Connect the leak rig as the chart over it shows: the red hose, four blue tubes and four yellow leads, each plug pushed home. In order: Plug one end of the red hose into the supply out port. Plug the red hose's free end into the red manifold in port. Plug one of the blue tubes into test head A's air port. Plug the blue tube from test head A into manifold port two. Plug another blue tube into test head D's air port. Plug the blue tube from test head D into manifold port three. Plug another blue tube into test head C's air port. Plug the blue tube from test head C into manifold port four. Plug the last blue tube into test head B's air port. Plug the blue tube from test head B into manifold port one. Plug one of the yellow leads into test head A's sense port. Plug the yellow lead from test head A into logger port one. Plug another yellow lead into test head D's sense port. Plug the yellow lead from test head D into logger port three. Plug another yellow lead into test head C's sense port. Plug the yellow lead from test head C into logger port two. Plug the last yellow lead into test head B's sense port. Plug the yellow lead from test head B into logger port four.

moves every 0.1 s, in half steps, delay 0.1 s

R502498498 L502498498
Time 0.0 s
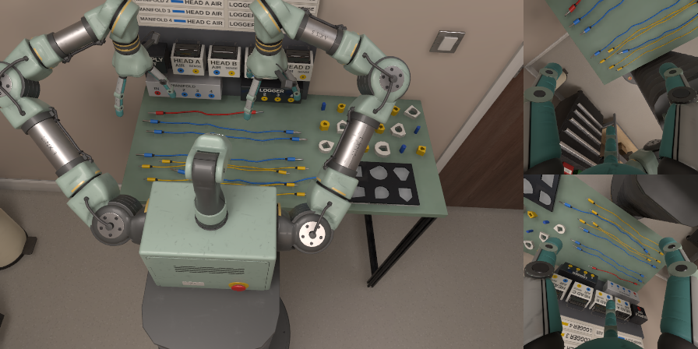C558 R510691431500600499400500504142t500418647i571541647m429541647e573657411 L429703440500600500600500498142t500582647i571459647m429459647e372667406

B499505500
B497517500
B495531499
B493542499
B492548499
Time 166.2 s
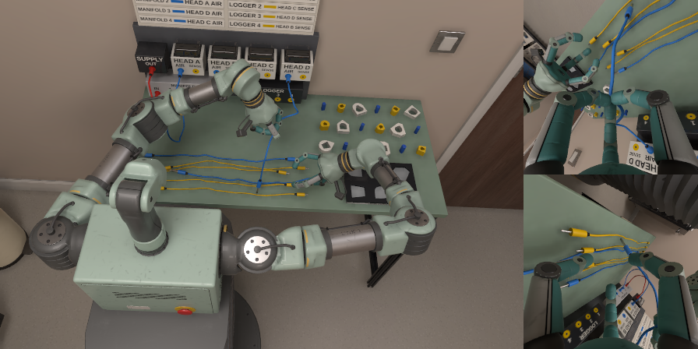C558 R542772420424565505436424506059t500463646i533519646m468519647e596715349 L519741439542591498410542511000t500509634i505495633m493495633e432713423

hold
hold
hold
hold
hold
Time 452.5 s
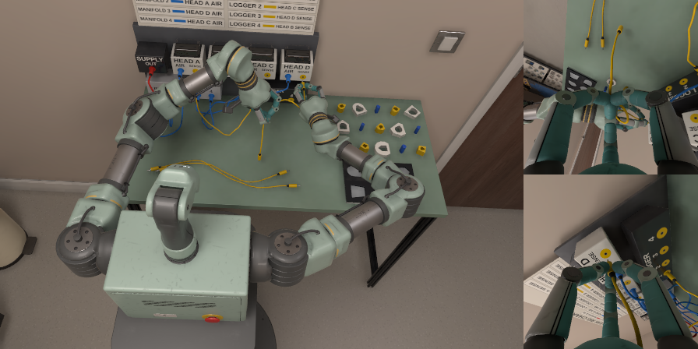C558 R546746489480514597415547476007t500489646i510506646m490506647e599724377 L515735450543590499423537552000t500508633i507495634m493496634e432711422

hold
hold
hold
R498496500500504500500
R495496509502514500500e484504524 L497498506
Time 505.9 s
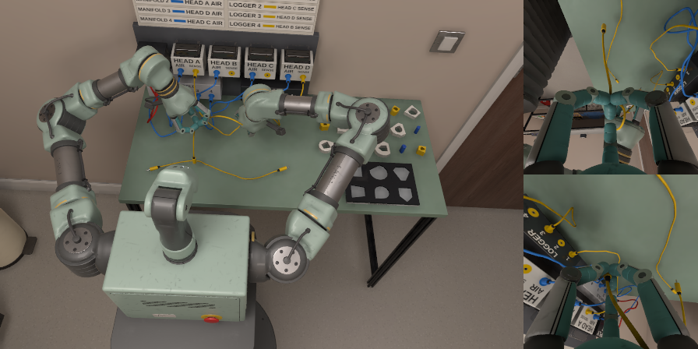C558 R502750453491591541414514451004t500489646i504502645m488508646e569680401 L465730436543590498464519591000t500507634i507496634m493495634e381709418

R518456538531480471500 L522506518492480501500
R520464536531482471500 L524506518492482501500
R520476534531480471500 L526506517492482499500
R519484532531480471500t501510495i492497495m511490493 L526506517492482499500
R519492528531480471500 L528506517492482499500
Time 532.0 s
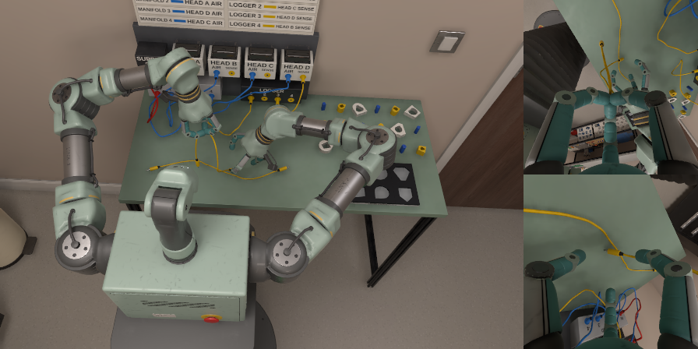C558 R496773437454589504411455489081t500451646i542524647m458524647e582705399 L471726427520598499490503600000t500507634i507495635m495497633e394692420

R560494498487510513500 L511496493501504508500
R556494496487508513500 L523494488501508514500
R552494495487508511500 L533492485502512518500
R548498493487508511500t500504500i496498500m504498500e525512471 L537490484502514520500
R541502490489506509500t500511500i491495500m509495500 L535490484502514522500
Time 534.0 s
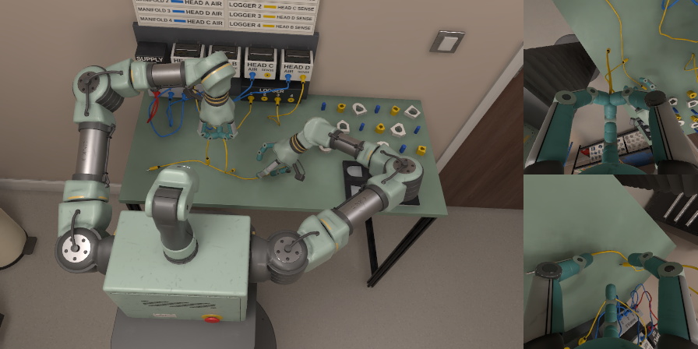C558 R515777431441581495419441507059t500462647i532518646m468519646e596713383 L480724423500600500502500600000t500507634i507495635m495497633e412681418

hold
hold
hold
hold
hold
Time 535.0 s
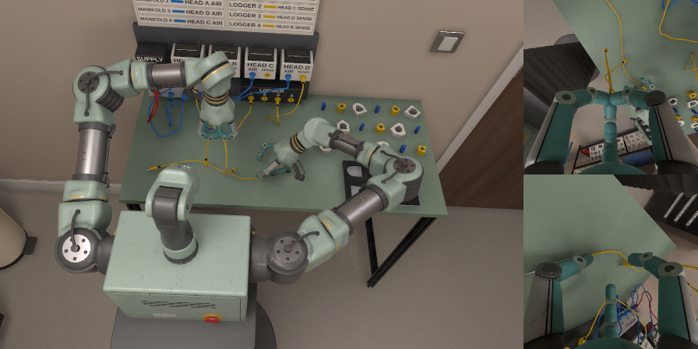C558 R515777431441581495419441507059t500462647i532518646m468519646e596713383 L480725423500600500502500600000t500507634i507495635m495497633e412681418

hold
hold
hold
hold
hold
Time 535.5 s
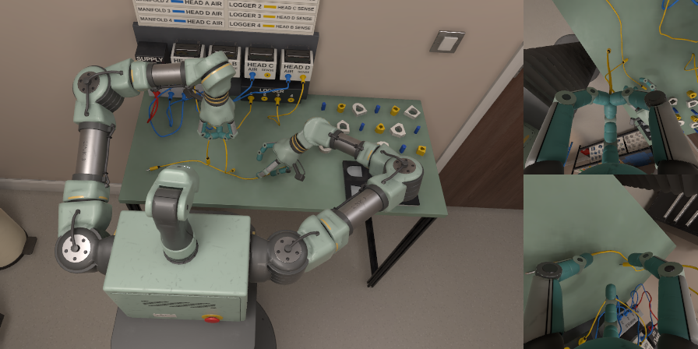C558 R515777431441581495419441507059t500462647i532518646m468519646e596713383 L480725423500600500502500600000t500507634i507495635m495497633e412681418

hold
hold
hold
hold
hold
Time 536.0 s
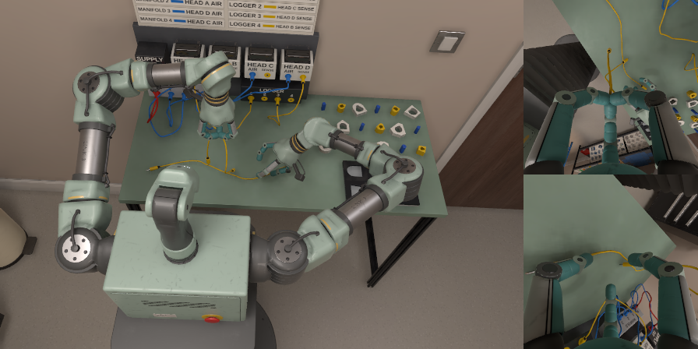C558 R515777431441581495419441507059t500462647i532518646m468519646e596713383 L480725423500600500502500600000t500507634i507495635m495497633e412681418

R504492502503502506500 L507498509
R511488505503504514500 L516496520
R517486508506506518500 L523496530
R519486508506506519500 L527494533
R517486508508504519500 L527494533
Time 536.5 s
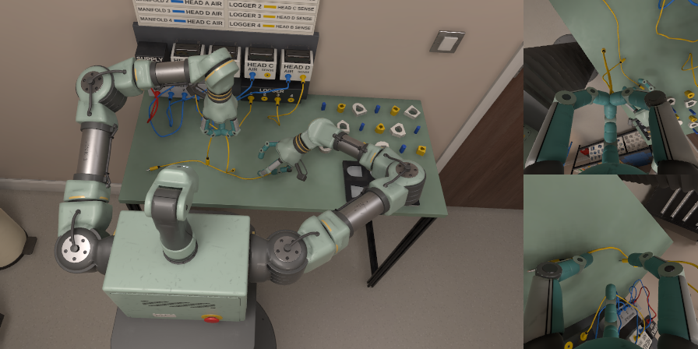C558 R516776432436577498423436508059t500462647i532518646m468519646e598715380 L483724426500600500502500600000t500507634i507495635m495497633e414680418

R517486508506504519500 L526494534
R515484509506506519500 L524494534
R515484509506506519500 L523494532
R511488505505504514500 L516494520
hold
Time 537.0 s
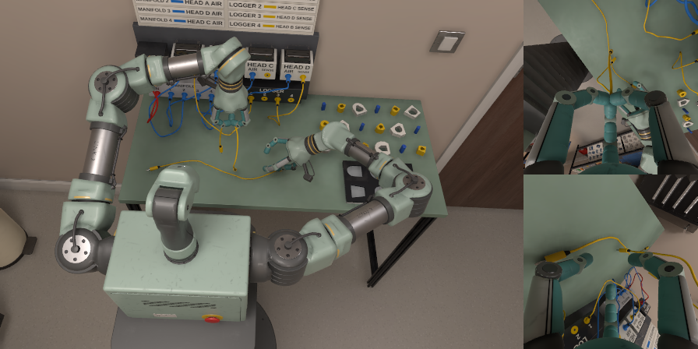C558 R520773435425567504434425507059t500462647i532518646m468519646e602719374 L489724434500600500502500600000t500507634i507495635m495497633e422679417

hold
hold
hold
hold
hold
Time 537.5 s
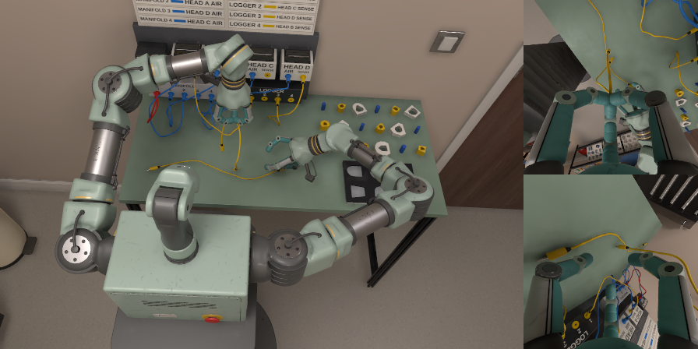C558 R521772435424564506436423506059t500462647i532518646m468519646e602719373 L490723436500600500502500600000t500507634i507495635m495497633e423678417

hold
hold
hold
hold
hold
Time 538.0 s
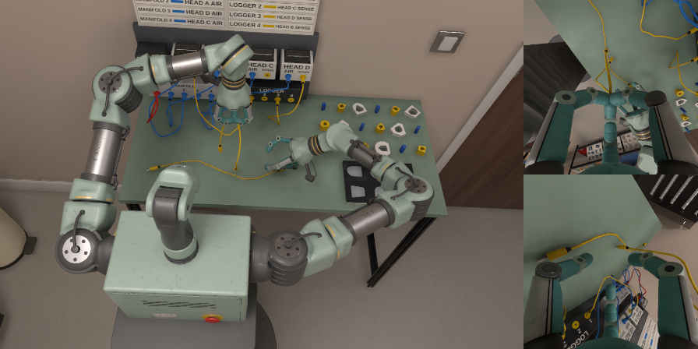C558 R521772435423564506436423506059t500462647i532518646m468519646e602719373 L490723436500600500502500600000t500507634i507495635m495497633e423678417

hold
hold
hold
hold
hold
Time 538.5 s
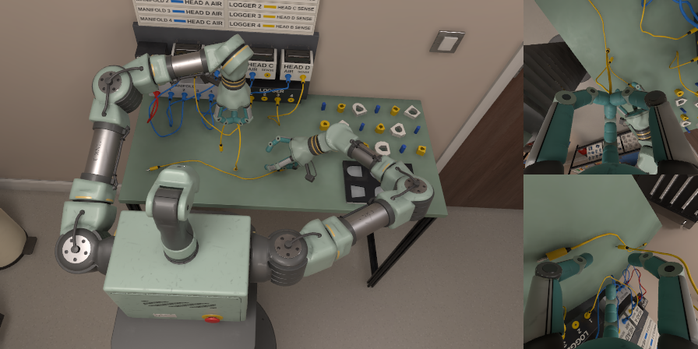C558 R521772435424564506436423506059t500462647i532518646m468519646e602719373 L490723436500600500502500600000t500507634i507495635m495497633e423678417

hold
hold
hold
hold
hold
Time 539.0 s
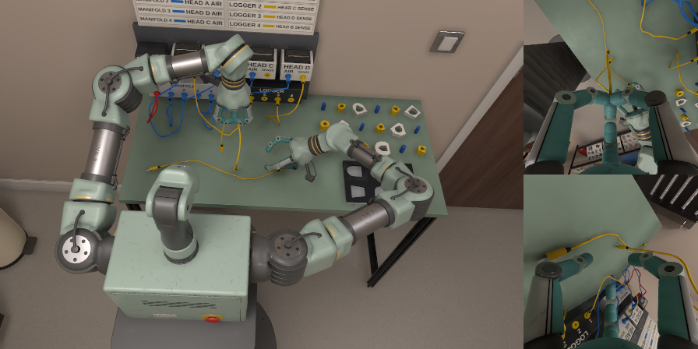C558 R521772435424564506436423506059t500462647i532518646m468519646e602719373 L490723436500600500502500600000t500507634i507495635m495497633e423678417

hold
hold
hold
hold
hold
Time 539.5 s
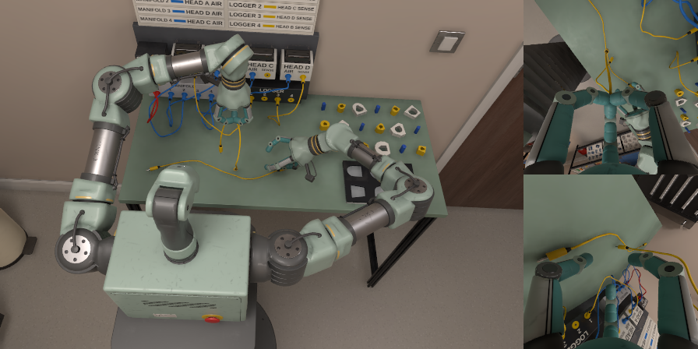C558 R521772435424564506436423506059t500462647i532518646m468519646e602719373 L490723436500600500502500600000t500507634i507495635m495497633e423678417

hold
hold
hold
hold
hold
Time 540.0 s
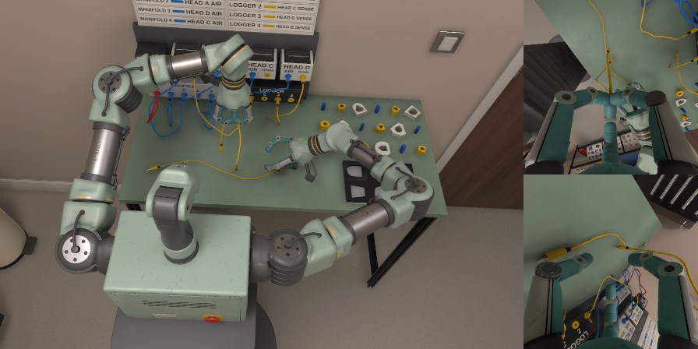C558 R521772435424564506436423506059t500462647i532518646m468519646e602719373 L490723436500600500502500600000t500507634i507495635m495497633e423678417

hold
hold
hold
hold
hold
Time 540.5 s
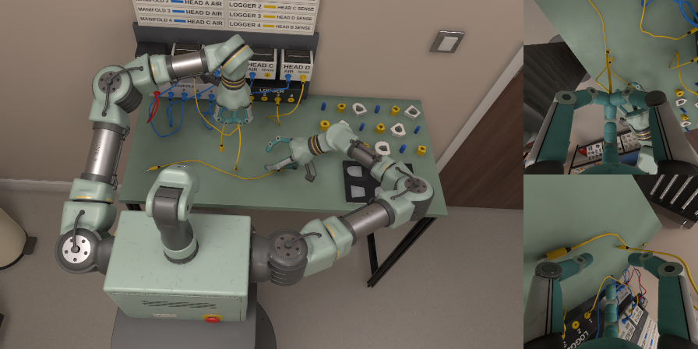C558 R521772435424564506436423506059t500462647i532518646m468519646e602719373 L490723436500600500502500600000t500507634i507495635m495497633e423678417

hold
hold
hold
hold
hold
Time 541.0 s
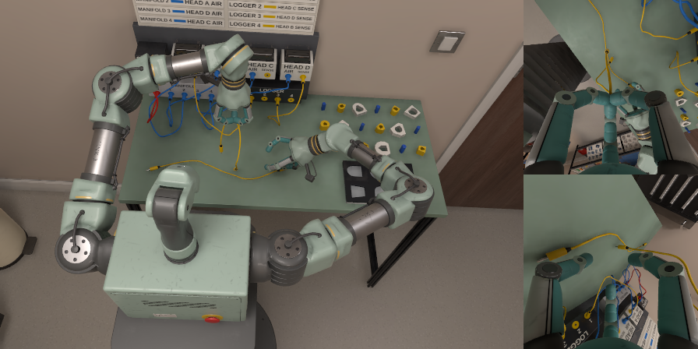C558 R521772435424564506436423506059t500462647i532518646m468519646e602719373 L490723436500600500502500600000t500507634i507495635m495497633e423678417

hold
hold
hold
L498498498
L502496504
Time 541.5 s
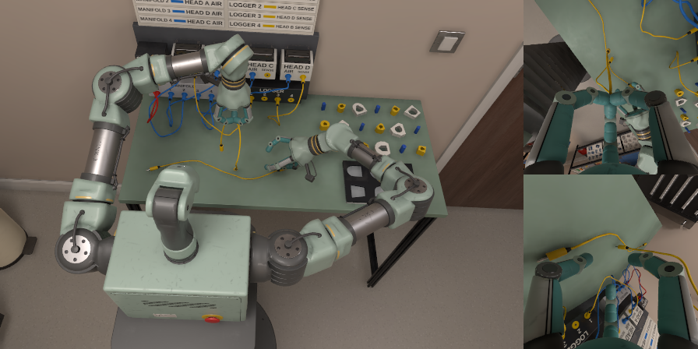C558 R521772435424564506436423506059t500462647i532518646m468519646e602719373 L490723436500600500502500600000t500507634i507495635m495497633e423678417

L505492510
L509490511
L509490513
L509490513
L507490513
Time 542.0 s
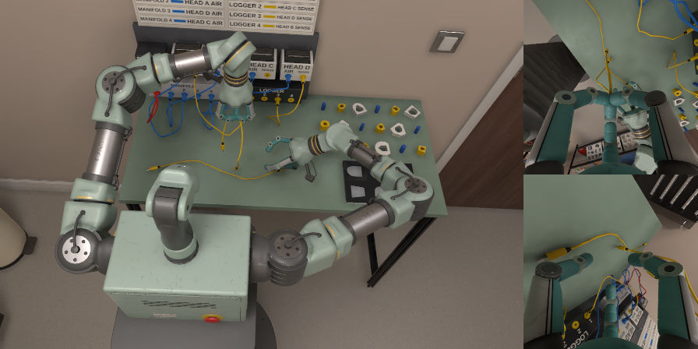C558 R521772435424564506436423506059t500462647i532518646m468519646e602719373 L492722438500600500502500600000t500507634i507495635m495497633e426678416

L505492510
hold
hold
hold
hold
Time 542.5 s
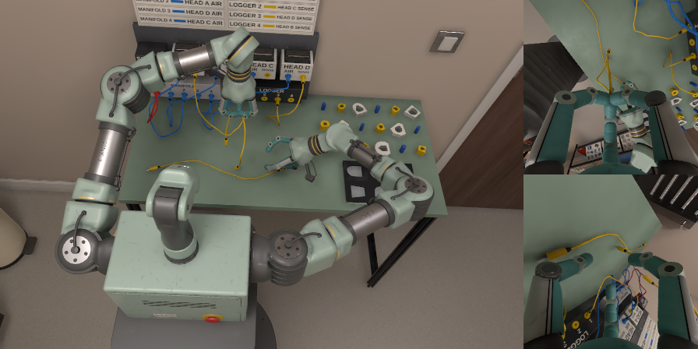C558 R521772435424564506436423506059t500462647i532518646m468519646e602719373 L493721440500600500502500600000t500507634i507495635m495497633e428677415

hold
hold
hold
hold
hold
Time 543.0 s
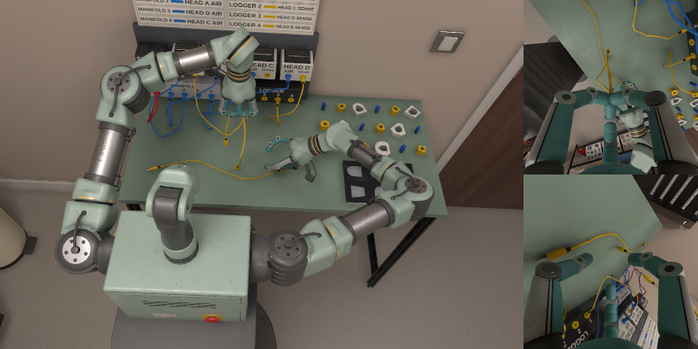C558 R521772435424564506436423506059t500462647i532518646m468519646e602719373 L493721440500600500502500600000t500507634i507495635m495497633e428677415

hold
hold
hold
hold
hold
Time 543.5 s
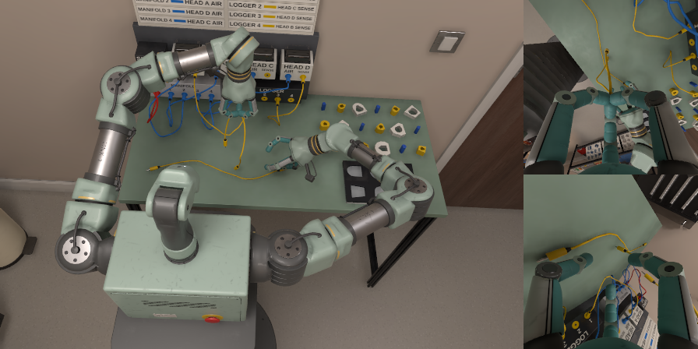C558 R521772435424564506436423506059t500462647i532518646m468519646e602719373 L493721440500600500502500600000t500507634i507495635m495497633e428677415

hold
hold
hold
R472510497513500493500t500503499i499500500m501499500
R447522497525498485500t500506499i496498500m504498500
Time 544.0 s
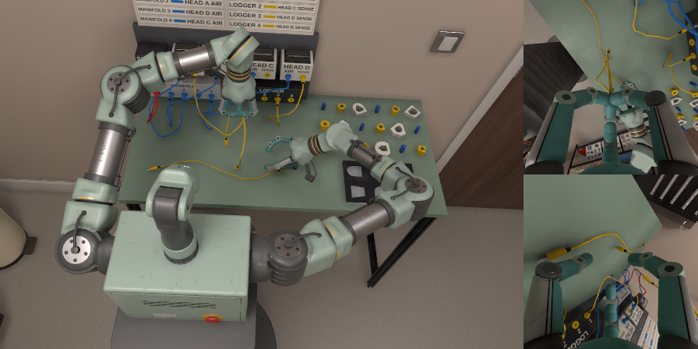C558 R521772435424564506436423506059t500462647i532518646m468519646e602719373 L493721440500600500502500600000t500507634i507495635m495497633e428677415

R429530495534498480500e481496532
R427530495536498480500t500504500m504498500e478490538 Le506510501
R427526495534498480500t500504500i497498500m503498500e472490545
R429524495528498483500i497498500m503498500 L498498496
R433520497523498488500i497498500m503498500
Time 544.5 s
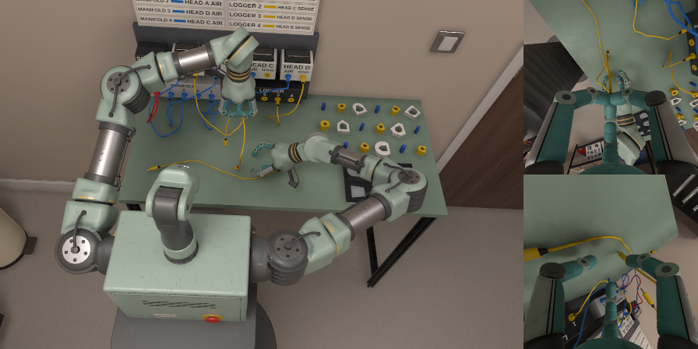C558 R510778435431570518428431491049t500468646i529516646m472517646e599718379 L493721440500600500502500600000t500507634i507495635m495497633e428678416

R436516498517498492500t500503499i497498499m504498499
R436514498512498495500t500501501i499499501m501499501
R439510498t500503499i497498499m503498499
R458506498t500499501i500500501m499500501
hold
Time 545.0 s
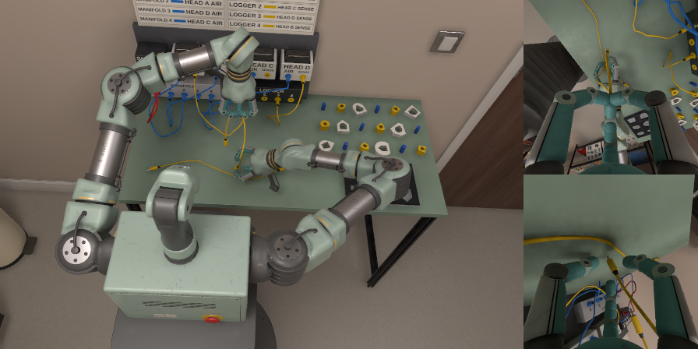C558 R495783436436572527423439481040t500473646i525514646m476514646e592721389 L493721440500600500502500600000t500507634i507495635m495497633e429678416

Rm499501501
Rt500504500i497499500m503498500
Rt500506500i495498500m505497500
Ri495498500
Rt500505500i496497500m505498500
